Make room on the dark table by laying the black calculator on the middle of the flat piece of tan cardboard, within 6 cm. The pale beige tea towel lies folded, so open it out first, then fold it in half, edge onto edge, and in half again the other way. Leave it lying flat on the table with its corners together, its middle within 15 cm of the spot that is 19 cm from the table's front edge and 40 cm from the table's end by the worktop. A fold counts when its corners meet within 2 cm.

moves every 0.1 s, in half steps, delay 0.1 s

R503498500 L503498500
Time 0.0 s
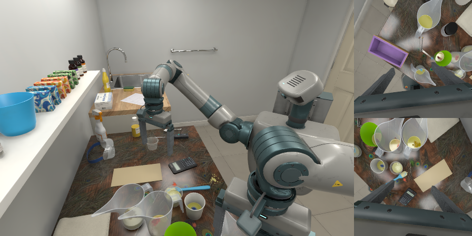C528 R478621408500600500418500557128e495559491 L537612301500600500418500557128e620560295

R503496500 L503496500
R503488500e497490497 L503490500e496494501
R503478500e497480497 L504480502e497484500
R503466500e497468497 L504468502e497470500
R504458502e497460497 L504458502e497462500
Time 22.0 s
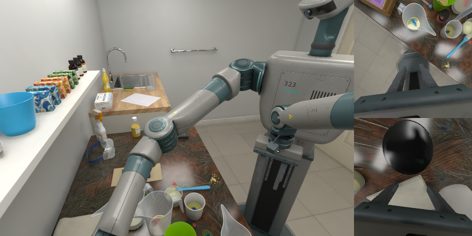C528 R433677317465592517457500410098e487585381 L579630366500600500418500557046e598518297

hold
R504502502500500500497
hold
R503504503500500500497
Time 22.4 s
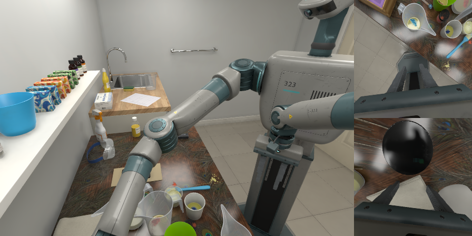C528 R433677317464592517457500410093e487585381 L579630366500600500418500557046e598518297

hold
R503504503500500500497
hold
R503504503500500500497
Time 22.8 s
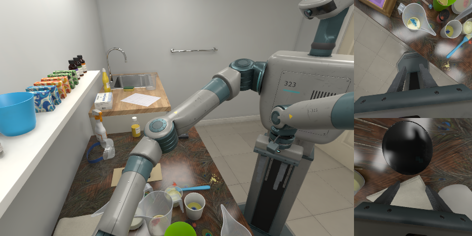C528 R433677317464592517457500410089e487585380 L579630366500600500418500557046e598518297

hold
R503504503500500500497
hold
hold
R503504503500500500497
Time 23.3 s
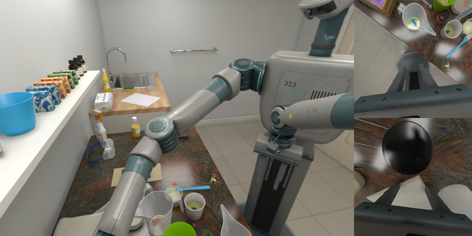C528 R433677317464592517457500410085e487585380 L579630366500600500418500557046e598518297

hold
R503504503500500500497
hold
R504504505500500500497
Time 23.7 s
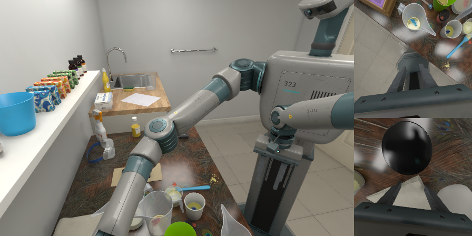C528 R433677317464592517457500410080e487585380 L579630366500600500418500557046e598518297

hold
R503504503500500500497
hold
R503504503500500500497
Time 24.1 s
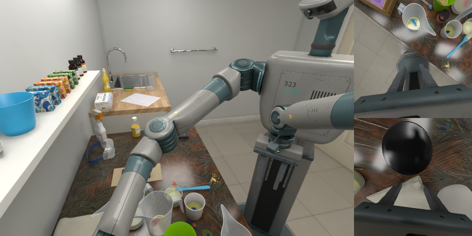C528 R434677317464592517457500410076e487585380 L579630366500600500418500557046e598518297

hold
R504504505500500500497
hold
R501504504500500500497
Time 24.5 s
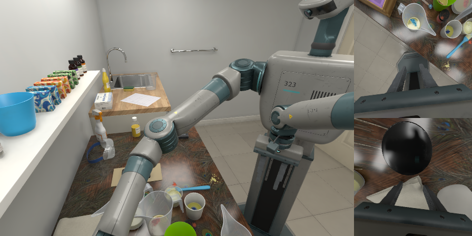C528 R434677317464592517457500410071e487585380 L579630366500600500418500557046e598518297

hold
R503504503500500500497
hold
R503504503500500500497
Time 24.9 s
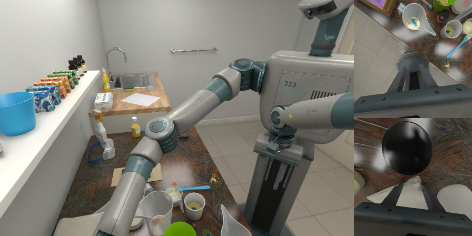C528 R434677317464592517457500410066e487585380 L579630366500600500418500557046e598518297

hold
R501504504500500500497
hold
R501504504500500500497
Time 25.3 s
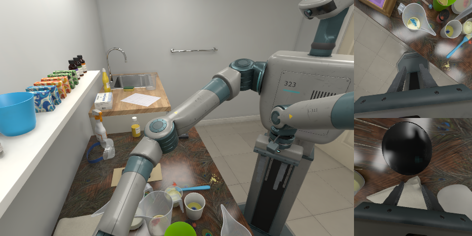C528 R434677317464592517457500410062e487585380 L579630366500600500418500557046e598518297

hold
R501504504500500500497
hold
R501504504500500500497
